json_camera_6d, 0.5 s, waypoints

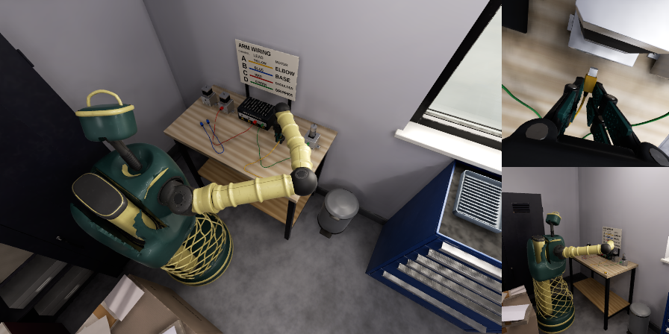R 182 -176 1471, 7 56 83, 83 42 -36, 17. Base. Camera 1201, -8 -55 -83
{"arm": {"position": [0.182, -0.176, 1.471], "rotation": [0.548, -0.715, 0.435, 0.833, 0.422, -0.357], "gripper": 0.017}, "base": [0.000, 0.000, 0.000]}

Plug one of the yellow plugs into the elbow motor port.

{"arm": {"position": [0.193, -0.190, 1.482], "rotation": [0.547, -0.721, 0.425, 0.833, 0.419, -0.360], "gripper": 0.000}, "base": [0.000, 0.000, 0.001]}
